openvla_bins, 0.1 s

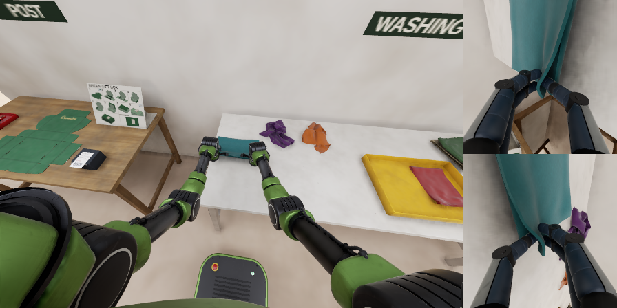R 154 9 1028, 16 -16 98, 14 -97 -18, 0, tips 0 -8 146, 12 5 148, -12 8 148. L -87 -20 1051, 13 -17 98, -11 98 18, 0, tips 0 10 146, 12 -6 148, -12 -8 148. Base. Head 8 52. Camera 861, 0 -61 -79

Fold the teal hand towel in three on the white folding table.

128 126 127 128 128 128 0 128 125 130 128 131 129 128 131 130 129 126 128 128 128 128 0 128 131 130 128 125 129 128 125 129 128 128 128 128 128
